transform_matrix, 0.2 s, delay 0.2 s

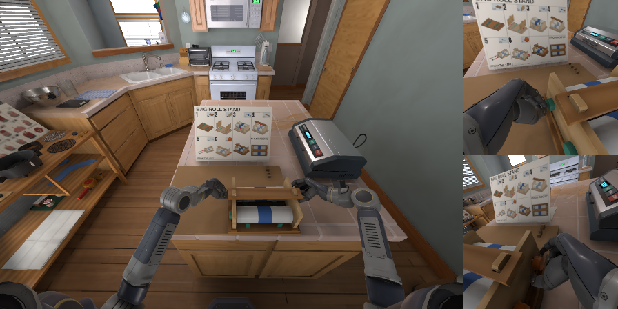R 496 -255 977, -1 76 -64, 100 1 0, 32, tips 15 14 124, 15 80 125, 6 43 74, -10 41 64, -21 39 59. L 488 28 977, 1 -62 -79, -100 -2 0, 0, tips 15 -42 124, 21 -52 125, 5 -50 125, -12 -51 122, -28 -53 110. Base. Head 0 41. Camera 117 -1 1533, 75 0 -66, 0 -100 0
right matrix: -0.007 1.000 -0.013 0.496 0.644 0.014 0.765 -0.255 0.765 -0.003 -0.644 0.977; gripper: 0.032; thumb: 0.015 0.014 0.124; index: 0.015 0.080 0.125; middle: 0.006 0.043 0.074; ring: -0.010 0.041 0.064; little: -0.021 0.039 0.059
left matrix: 0.021 -1.000 0.011 0.488 -0.787 -0.023 -0.616 0.028 0.616 0.004 -0.788 0.977; gripper: 0.000; thumb: 0.015 -0.042 0.124; index: 0.021 -0.052 0.125; middle: 0.005 -0.050 0.125; ring: -0.012 -0.051 0.122; little: -0.028 -0.053 0.110
base: 0.000 0.000 0.000
head: 0.001 0.721

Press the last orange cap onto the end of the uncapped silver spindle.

right matrix: -0.006 1.000 -0.013 0.496 0.583 0.014 0.813 -0.264 0.813 -0.003 -0.583 0.977; gripper: 0.033; ring: -0.010 0.040 0.066
left matrix: 0.021 -1.000 0.011 0.488 -0.788 -0.023 -0.616 0.027 0.616 0.004 -0.788 0.977; thumb: 0.016 -0.045 0.123; index: 0.021 -0.050 0.124; middle: 0.004 -0.048 0.124; ring: -0.012 -0.052 0.122
head: 0.001 0.720
